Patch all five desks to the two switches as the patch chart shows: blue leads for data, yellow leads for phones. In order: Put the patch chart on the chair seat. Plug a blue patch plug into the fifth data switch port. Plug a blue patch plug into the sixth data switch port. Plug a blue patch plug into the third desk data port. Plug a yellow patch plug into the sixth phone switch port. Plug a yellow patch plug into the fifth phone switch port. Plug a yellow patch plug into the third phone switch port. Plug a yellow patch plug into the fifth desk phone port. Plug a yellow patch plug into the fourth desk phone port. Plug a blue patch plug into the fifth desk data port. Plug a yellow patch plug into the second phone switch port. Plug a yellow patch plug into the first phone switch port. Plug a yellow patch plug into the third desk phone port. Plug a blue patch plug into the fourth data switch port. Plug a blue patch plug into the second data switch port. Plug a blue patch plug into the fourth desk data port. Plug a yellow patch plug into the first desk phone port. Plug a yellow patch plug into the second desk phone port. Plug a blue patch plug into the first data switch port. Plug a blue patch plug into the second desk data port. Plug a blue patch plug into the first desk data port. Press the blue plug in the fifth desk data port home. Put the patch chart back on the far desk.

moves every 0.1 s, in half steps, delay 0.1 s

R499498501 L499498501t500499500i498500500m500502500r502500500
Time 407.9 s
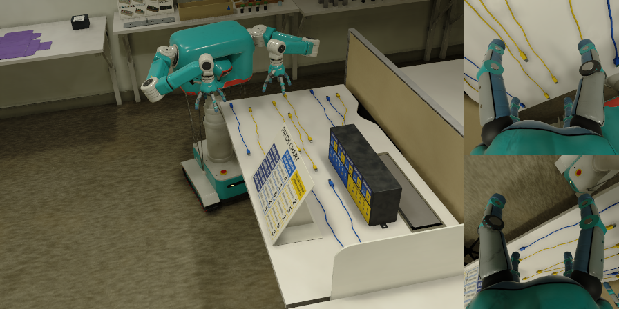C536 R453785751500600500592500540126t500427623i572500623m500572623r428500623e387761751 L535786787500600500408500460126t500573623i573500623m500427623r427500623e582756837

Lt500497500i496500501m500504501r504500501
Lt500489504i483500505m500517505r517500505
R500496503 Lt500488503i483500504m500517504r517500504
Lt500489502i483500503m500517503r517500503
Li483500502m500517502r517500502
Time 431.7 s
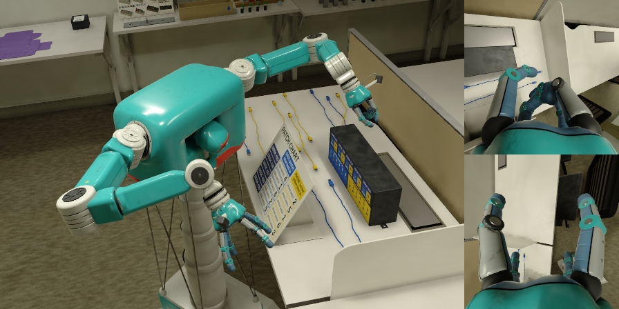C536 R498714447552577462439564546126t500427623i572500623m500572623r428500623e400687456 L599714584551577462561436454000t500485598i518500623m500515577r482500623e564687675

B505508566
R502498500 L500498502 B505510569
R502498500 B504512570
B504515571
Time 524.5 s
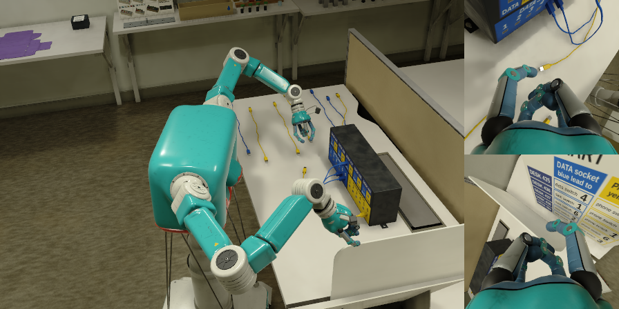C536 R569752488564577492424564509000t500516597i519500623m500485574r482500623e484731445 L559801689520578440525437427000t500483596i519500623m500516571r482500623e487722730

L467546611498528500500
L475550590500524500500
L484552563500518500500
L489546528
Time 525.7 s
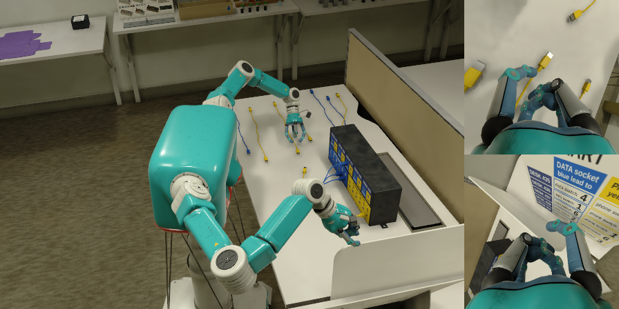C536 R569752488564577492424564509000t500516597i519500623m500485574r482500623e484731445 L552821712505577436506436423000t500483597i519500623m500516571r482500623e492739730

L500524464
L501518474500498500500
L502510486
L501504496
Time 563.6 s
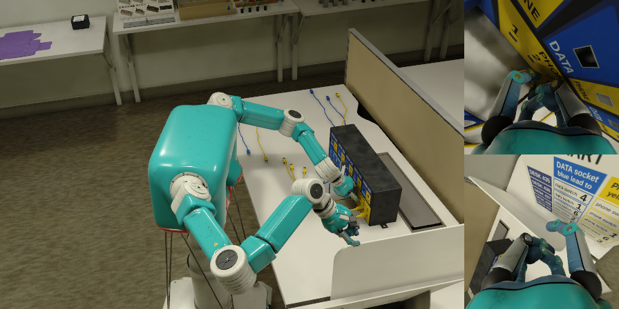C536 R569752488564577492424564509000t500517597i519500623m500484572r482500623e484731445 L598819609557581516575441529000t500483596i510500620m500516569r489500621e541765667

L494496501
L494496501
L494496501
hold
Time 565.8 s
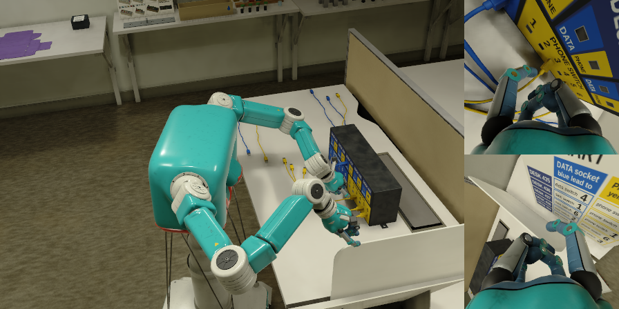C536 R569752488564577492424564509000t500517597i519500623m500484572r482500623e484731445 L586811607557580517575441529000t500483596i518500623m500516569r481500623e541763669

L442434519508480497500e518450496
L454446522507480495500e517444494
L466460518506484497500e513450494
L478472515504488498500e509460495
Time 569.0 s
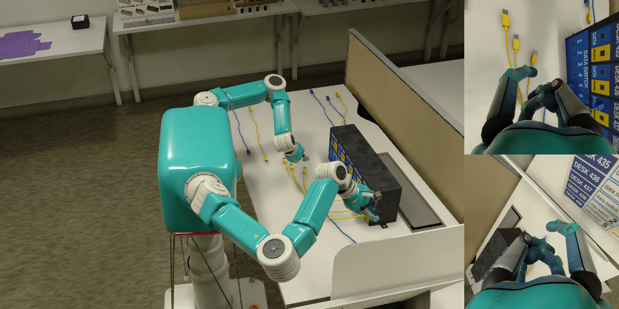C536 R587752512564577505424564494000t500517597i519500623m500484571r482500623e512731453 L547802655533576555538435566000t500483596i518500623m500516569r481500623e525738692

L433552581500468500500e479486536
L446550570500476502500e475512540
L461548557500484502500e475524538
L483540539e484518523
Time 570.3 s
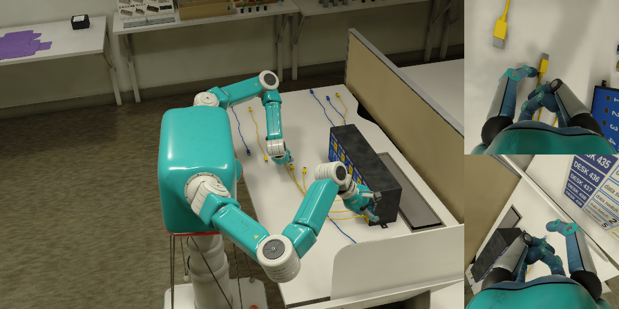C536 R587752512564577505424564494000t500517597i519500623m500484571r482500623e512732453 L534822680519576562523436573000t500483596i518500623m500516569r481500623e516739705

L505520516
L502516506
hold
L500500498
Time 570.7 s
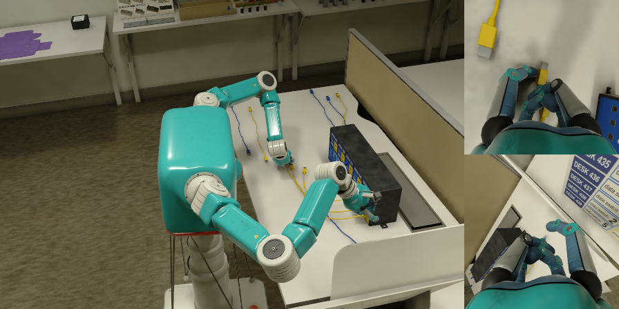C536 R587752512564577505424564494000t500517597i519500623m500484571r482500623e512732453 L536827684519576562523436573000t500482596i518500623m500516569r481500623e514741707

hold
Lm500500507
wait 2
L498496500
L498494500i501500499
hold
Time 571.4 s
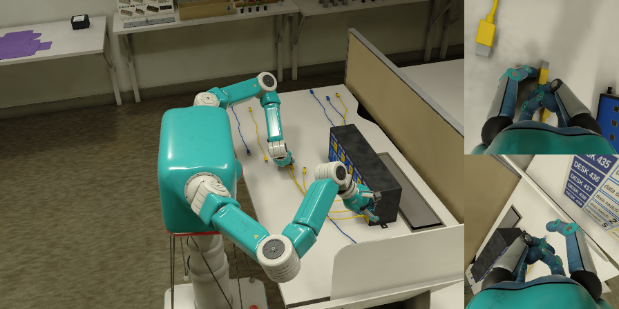C536 R587752512564577505424564494000t500517597i519500623m500484571r482500623e512732453 L536827684519576561523436573000t500483596i518500623m500516569r481500623e515741707

Li501500500
Li500500501
hold
Li493500500r507500500
Rm500499506 Li486500493r514500493
Li486500493r514500493
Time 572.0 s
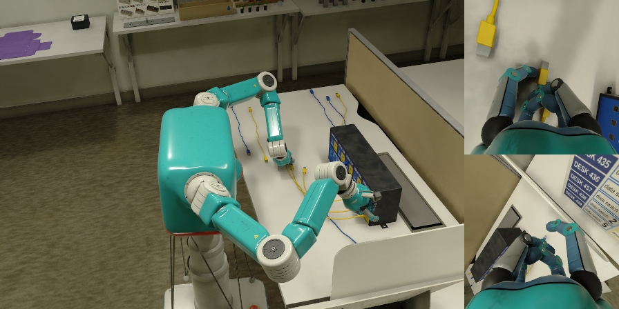C536 R587752512564577505424564494000t500517597i519500623m500484571r482500623e512732453 L536827684519576561523436573000t500483596i518500624m500516568r483500624e515741707

Li486500492r514500492
Li486500492r514500492
hold
hold
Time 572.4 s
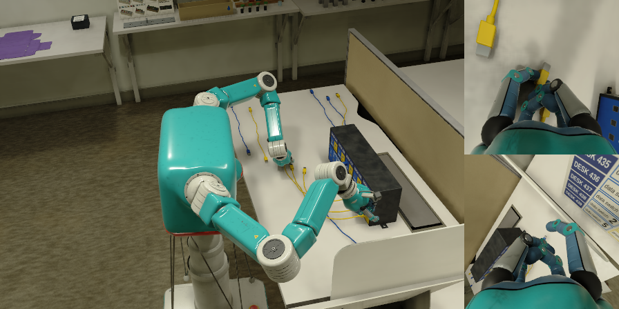C536 R587752512564577505424564494000t500517597i519500623m500484571r482500623e512732453 L536827684519576561523436573000t500483596i513500621m500516569r488500621e515741707

hold
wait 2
L498470500
L501444492500502500500
L517432461500514500500
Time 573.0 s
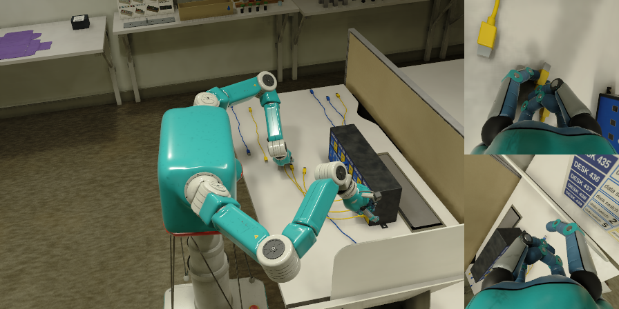C536 R587752512564577505424564494000t500517597i519500623m500484571r482500623e512732453 L536825684519577561523436573000t500483596i513500621m500516568r488500621e514740707

L532432426498524500500
L544440405498532500500
L550452398500536500500e545476435
L549462393500540502500e544478429
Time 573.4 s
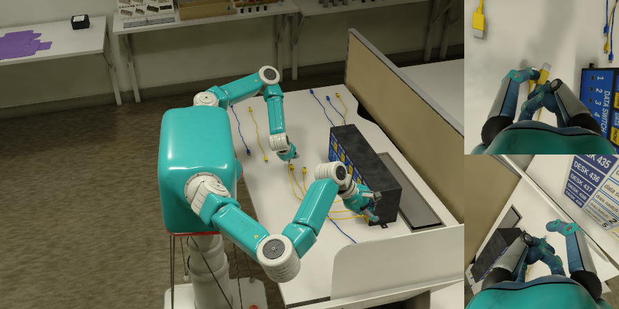C536 R587752512564577505424564494000t500517597i519500623m500484571r482500623e512731453 L542812670529577557534436569000t500483596i513500621m500516569r489500621e519732701

L549464390498544502500e538476427
L547468389498546500500e531480432
L549468390498548500500
L551468388498550500500
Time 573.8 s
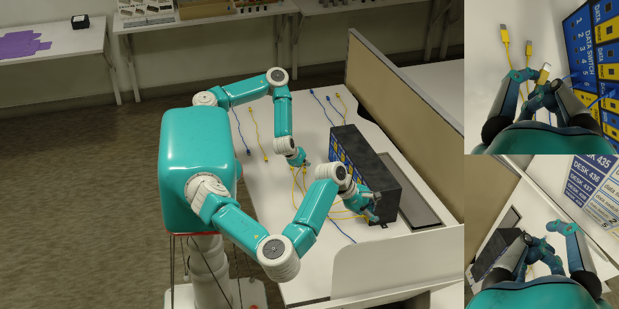C536 R587752512564577505424564494000t500517597i519500623m500484571r482500623e512732453 L554805646545578544555437555000t500482596i513500621m500516568r489500621e528728686

L553470386500550500500
L553476386500550502500
L553478388498548502500
L551480390498544500500
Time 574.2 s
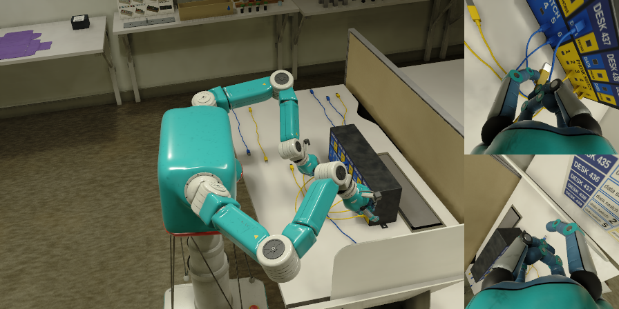C536 R587752512564577505424564494000t500517597i519500623m500484571r482500623e512732453 L566799621557579525572438531000t500483596i513500621m500516569r489500621e532725672

L549484388498540500500
L551490386500534500500
L555494392500528500500
L557500416498520500500
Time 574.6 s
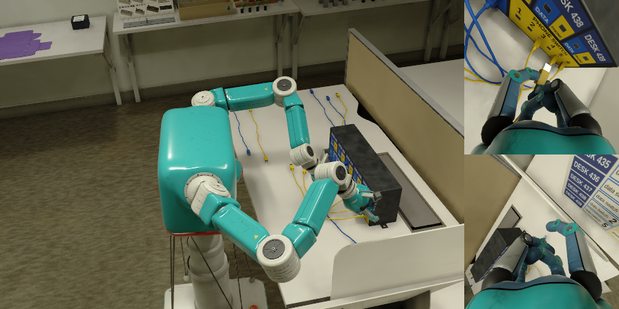C536 R587752512564577505424564494000t500517597i519500623m500484571r482500623e512732453 L578797596561579507579439508000t500482596i513500621m500516569r489500621e534726658

L560504447498512500500
L552508478500506500500
L538506497e499512484
L520502504e498502498
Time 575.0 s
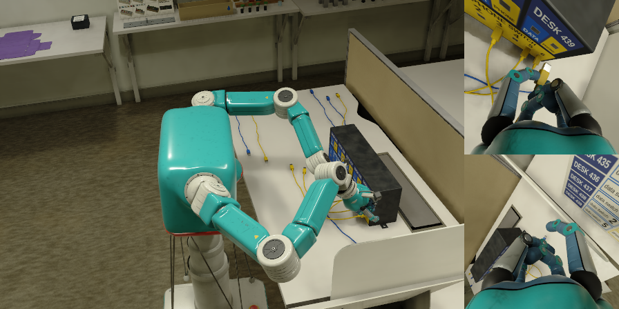C536 R587752512564577505424564494000t500517597i519500623m500484571r482500623e512732453 L590798582561580500580439500000t500483596i512500621m500516568r489500621e534731646

Le500500498
hold
hold
hold
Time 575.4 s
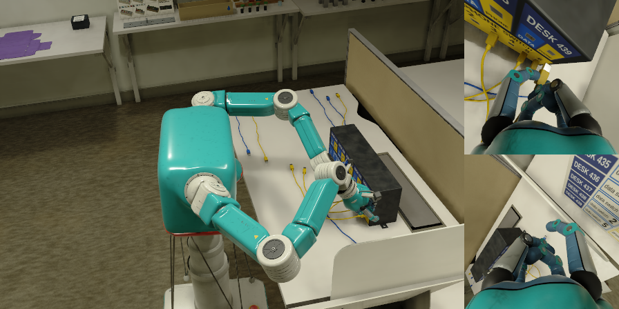C536 R587752512564577505424564494000t500517597i519500623m500484571r482500623e512732453 L593799583561579500579439500000t500483596i512500621m500516569r489500621e534731645

L498496502
L504496504500500496500
L511496507503498492500
L517496509505496492500
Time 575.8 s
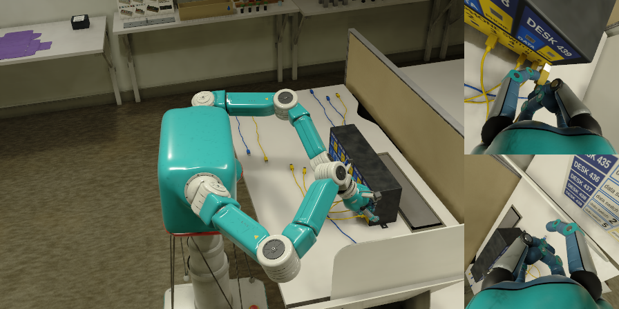C536 R587752512564577505424564494000t500517597i519500623m500484571r482500623e512732453 L594799583562578501578438500000t500482596i512500621m500516568r489500621e534731645

L515494507502498494500
L514494505
L510496503
L508496501
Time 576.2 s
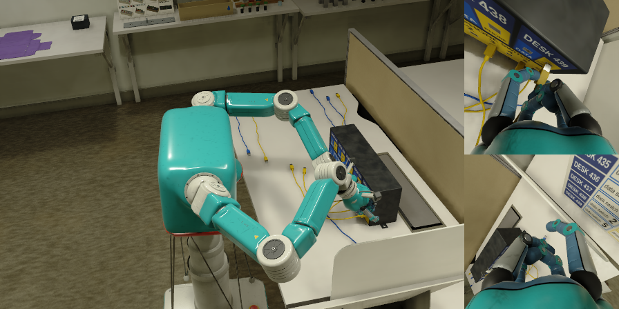C536 R587752512564577505424564494000t500517597i519500623m500484571r482500623e512732453 L597799585565576503576435500000t500483596i512500621m500516569r489500621e534732645

L506496500
L506496502
hold
hold
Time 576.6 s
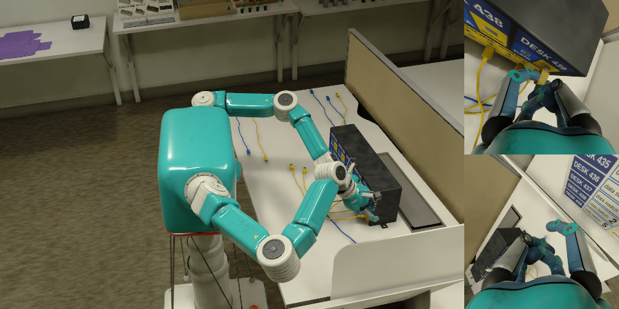C536 R587752512564577505424564494000t500517597i519500623m500484571r482500623e512732453 L598799585565576502576435500000t500482596i512500621m500516568r489500621e534732644

L502496502
hold
L504496502
L506496502
L508496505
L510496505
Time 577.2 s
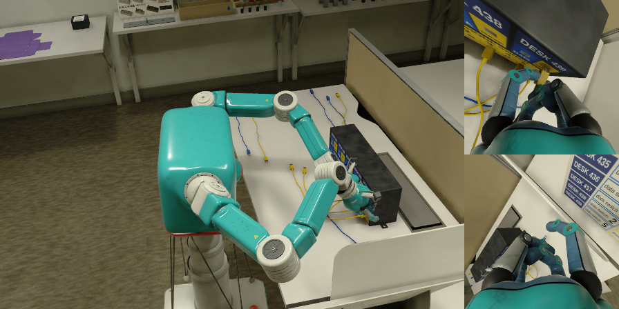C536 R587752512564577505424564494000t500517597i519500623m500484571r482500623e512732453 L599799585565576503576435500000t500483596i512500621m500516569r489500621e534733644

L512496505
L514496503
L516496503
L518496505
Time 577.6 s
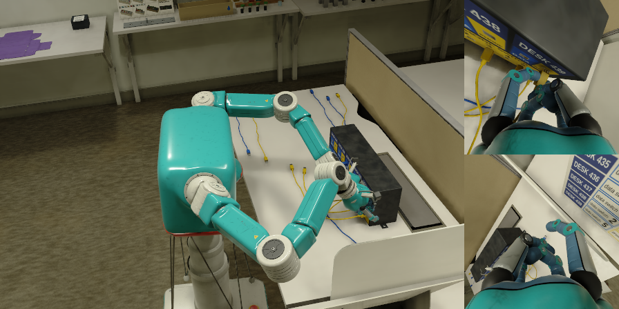C536 R587752512564577505424564494000t500517597i519500623m500484571r482500623e512732453 L600799585564576502576436500000t500482596i512500620m500516568r489500621e533733644

L514498503
L510496503
L502496500
L496494500
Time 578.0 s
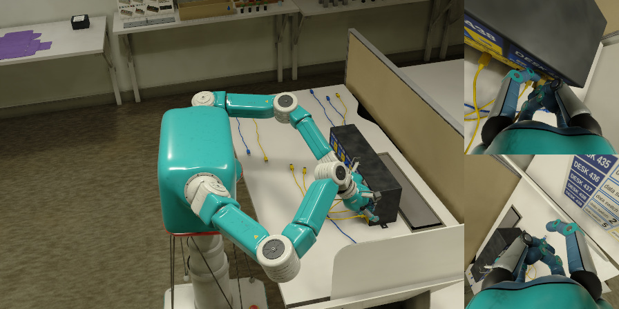C536 R587752512564577505424564494000t500517597i519500623m500484571r482500623e512732453 L602799586565576503576435500000t500483596i511500620m500516568r490500620e533734643

L492494499
hold
hold
Li499500498r501500498
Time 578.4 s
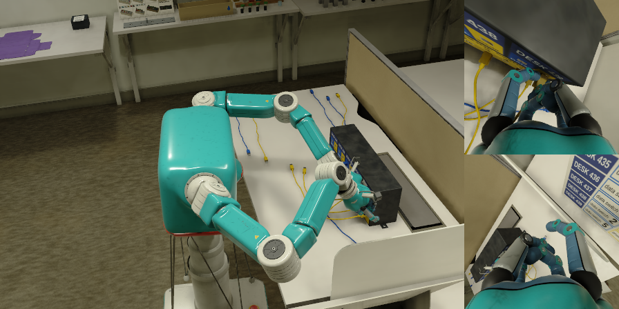C536 R587752512564577505424564494000t500517597i519500623m500484571r482500623e512732453 L602799586565576503576435500000t500482596i512500621m500516569r488500621e533733644

Li507500499r493500499
hold
Li507500499r493500499
Li505500501r495500501
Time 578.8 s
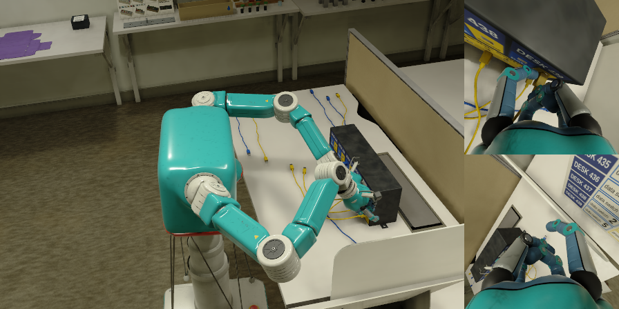C536 R587752512564577505424564494000t500517597i519500623m500484571r482500623e512732453 L601798586565576503576435500000t500482596i517500620m500516568r483500620e533733644

Li502500502r498500502
Li498500502r501500502
Li498500502r502500502
hold
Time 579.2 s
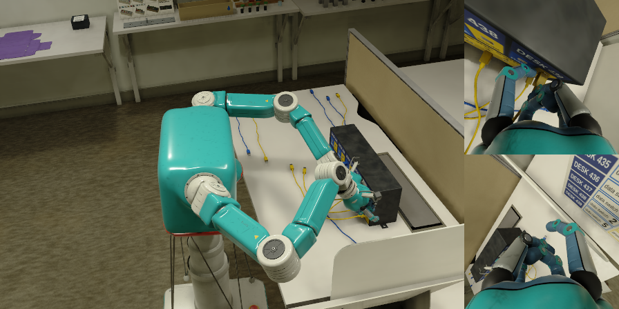C536 R587752512564577505424564494000t500517597i519500623m500484571r482500623e512732453 L601798586565576503576435500000t500483596i520500622m500516569r481500622e533733644

Li499500501r501500501
hold
hold
L474484496
L448472494500498500500
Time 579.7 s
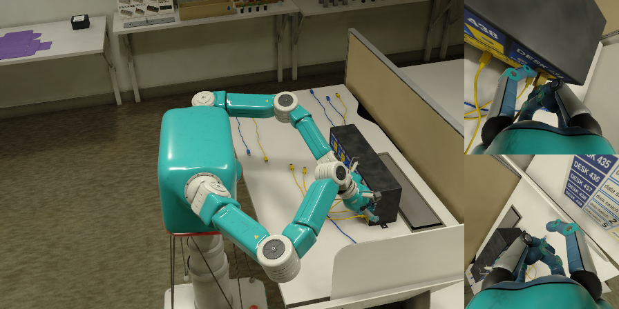C536 R587752512564577505424564494000t500517597i519500623m500484571r482500623e512732453 L601798586565576503576435500000t500482596i518500623m500516568r482500623e533733644

L425464506500490500500e501458518
Re500500498 L412468525500480500500e498456524
L421478556500466500500
L439494585500452502500
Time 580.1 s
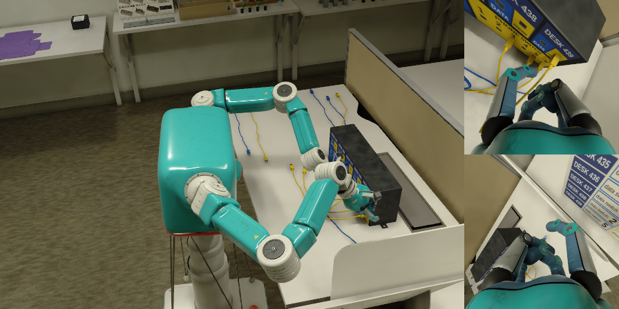C536 R587752512564577505424564494000t500517597i519500623m500484571r482500623e512732453 L584792589565576509575435508000t500483596i518500623m500516568r482500623e534725648

L450510598500446502500
L454516601500446500500
L452518599500446500500
L452520597500446500500
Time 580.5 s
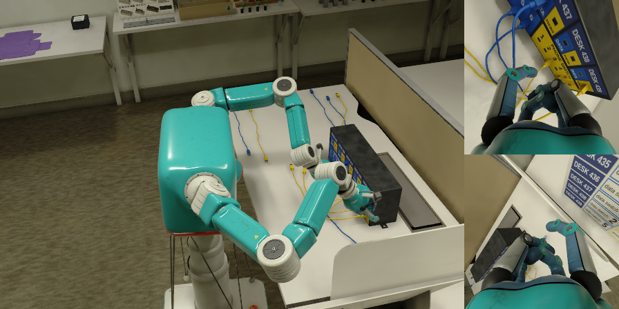C536 R587752512564577505424564494000t500517597i519500623m500484571r482500623e512732453 L574795610556576532567435536000t500482596i518500623m500516568r482500623e534724657

L452522597500446500500e496510548
L452522599500448502500
L454522597500446500500
L457526593500446500500
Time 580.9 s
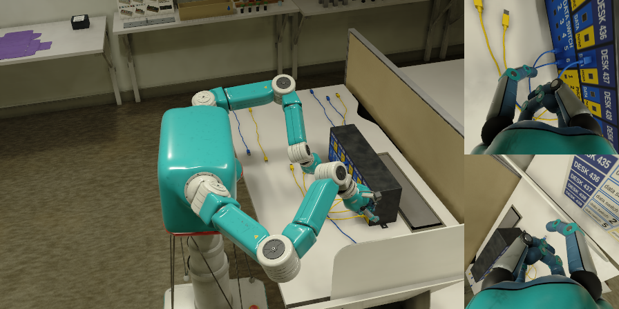C536 R587752512564577505424564494000t500517597i519500623m500484571r482500623e512731453 L563800632539577551548436560000t500482596i518500623m500516568r482500623e533727668

L461534583500448500500
L466544574498450500500
L480556555500458500500
L491562535500468500500
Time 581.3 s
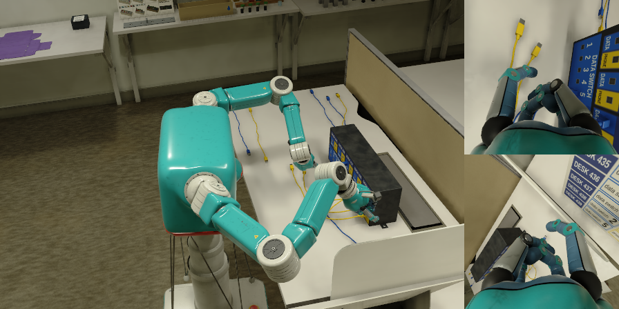C536 R587752512564577505424564494000t500517596i519500623m500484571r482500623e512732453 L555809650518577561521436574000t500483596i518500623m500516568r482500623e531734679

L496552520500484500500
L499536514
L499516508
hold
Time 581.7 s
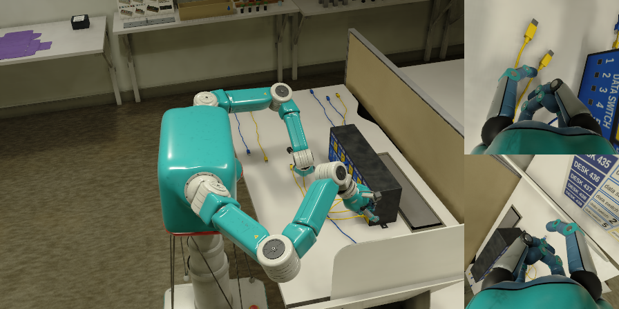C536 R587752512564577505424564494000t500517597i519500623m500484571r482500623e512732453 L554820654511577563513436576000t500482596i518500623m500516568r482500623e530742680

hold
L502504520e497496510
L505514539e492498521
L507520543
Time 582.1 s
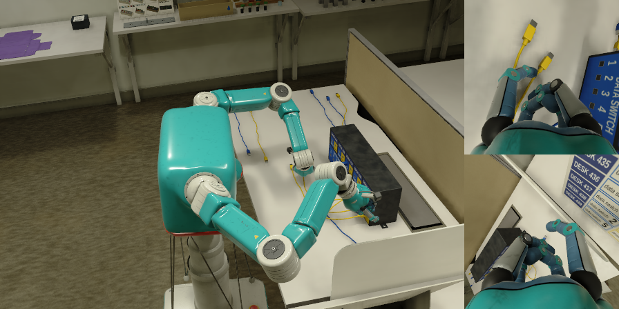C536 R587752512564577505424564494000t500517597i519500623m500484570r482500623e512732453 L555821657511577563513436576000t500483596i518500623m500516568r482500623e529742681

L503522538
L502518526
L501512514
L502504506
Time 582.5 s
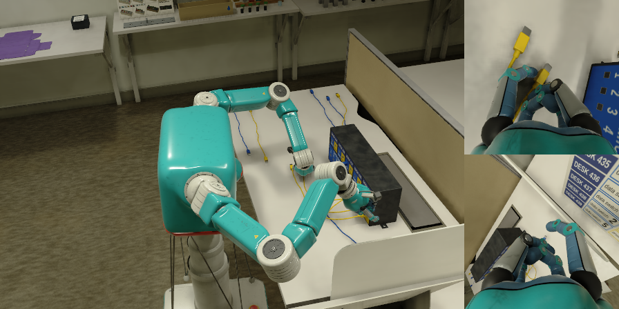C536 R587752512564577505424564494000t500517597i519500623m500484571r482500623e512731453 L556826664511577563514436576000t500482596i518500623m500516568r482500623e527744686

hold
L498498500
hold
hold
